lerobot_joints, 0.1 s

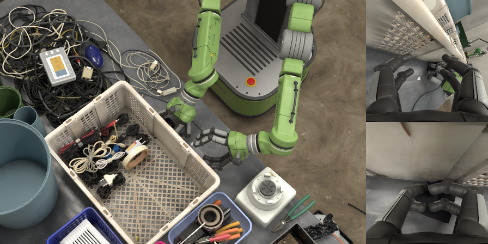R joints -43 49 -3 38 131 55 -55, 688 218 15, 73 10 -68, 14 -99 0, 0, tips 0 0 147, 18 11 108, -18 11 108, -18 -11 108. L joints 38 12 45 32 97 -96 88, 650 357 91, 70 -61 -38, -13 -63 77, 60, tips 18 38 147, 18 -38 147, -18 -38 146, -18 38 146. Torso joints 516. Camera 1145 805 1795, -28 -30 -91, -75 66 1
{"right_j1.pos": -42.6, "right_j2.pos": 49.3, "right_j3.pos": -2.7, "right_j4.pos": 37.5, "right_j5.pos": 130.8, "right_j6.pos": 55.5, "right_j7.pos": -55.2, "right_grip.pos": 0, "right_thumb_x.pos": -0.3, "right_thumb_y.pos": -0.5, "right_thumb_z.pos": 147.2, "right_index_x.pos": 18.4, "right_index_y.pos": 11.1, "right_index_z.pos": 108.4, "right_middle_x.pos": -18.4, "right_middle_y.pos": 11.0, "right_middle_z.pos": 108.3, "right_ring_x.pos": -18.4, "right_ring_y.pos": -10.9, "right_ring_z.pos": 107.8, "left_j1.pos": 38.3, "left_j2.pos": 12.2, "left_j3.pos": 45.3, "left_j4.pos": 31.9, "left_j5.pos": 96.7, "left_j6.pos": -95.9, "left_j7.pos": 88.3, "left_grip.pos": 47, "left_thumb_x.pos": 18.3, "left_thumb_y.pos": 37.9, "left_thumb_z.pos": 146.7, "left_index_x.pos": 18.4, "left_index_y.pos": -37.7, "left_index_z.pos": 146.8, "left_middle_x.pos": -18.4, "left_middle_y.pos": -37.8, "left_middle_z.pos": 146.2, "left_ring_x.pos": -18.4, "left_ring_y.pos": 37.7, "left_ring_z.pos": 146.5, "t1.pos": 516.0}

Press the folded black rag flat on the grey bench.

{"right_j1.pos": -42.5, "right_j2.pos": 49.5, "right_j3.pos": -2.8, "right_j4.pos": 37.3, "right_j5.pos": 130.7, "right_j6.pos": 55.5, "right_j7.pos": -55.2, "right_grip.pos": 0, "right_thumb_x.pos": -0.1, "right_thumb_y.pos": 0.5, "right_thumb_z.pos": 146.1, "right_index_x.pos": 18.4, "right_index_y.pos": 11.2, "right_index_z.pos": 108.3, "right_middle_x.pos": -18.4, "right_middle_y.pos": 11.1, "right_middle_z.pos": 108.2, "right_ring_x.pos": -18.4, "right_ring_y.pos": -11.0, "right_ring_z.pos": 107.7, "left_j1.pos": 38.3, "left_j2.pos": 12.1, "left_j3.pos": 45.3, "left_j4.pos": 31.9, "left_j5.pos": 96.7, "left_j6.pos": -95.9, "left_j7.pos": 88.3, "left_grip.pos": 47, "left_thumb_x.pos": 18.3, "left_thumb_y.pos": 38.1, "left_thumb_z.pos": 146.7, "left_index_x.pos": 18.4, "left_index_y.pos": -38.1, "left_index_z.pos": 146.8, "left_middle_x.pos": -18.4, "left_middle_y.pos": -38.1, "left_middle_z.pos": 146.2, "left_ring_x.pos": -18.4, "left_ring_y.pos": 38.1, "left_ring_z.pos": 146.5, "t1.pos": 516.0}
